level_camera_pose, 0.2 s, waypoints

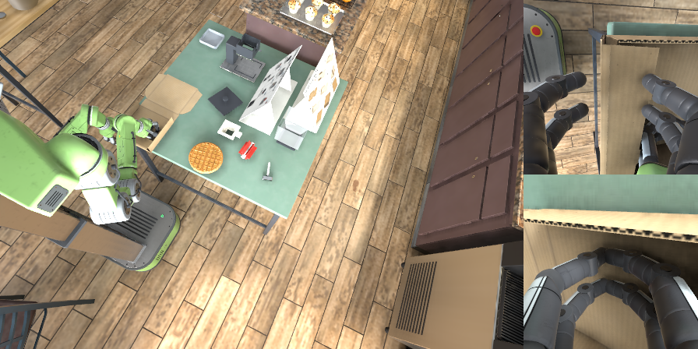R -434 1291 750, 20 88 43, -38 47 -80, 0, tips 18 -8 147, 18 0 143, -18 0 143, -18 -8 147. L -577 1250 690, 10 97 21, 42 -23 88, 54, tips 18 38 146, 18 -32 146, -18 -32 146, -18 43 147. Base. Camera 2064, 10 92 37, 99 -11 0
R391823438520588543462547420000t500500500i500500500m500500500r500500500 L356813422510597521542477588054t500500500i500500500m500500500r500500500 B500500500

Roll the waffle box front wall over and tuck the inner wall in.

R392826436521587544462549421000t500527484i500471480m500471480r500539475 L355814422509598519542479589054t500497500i500498500m500498500
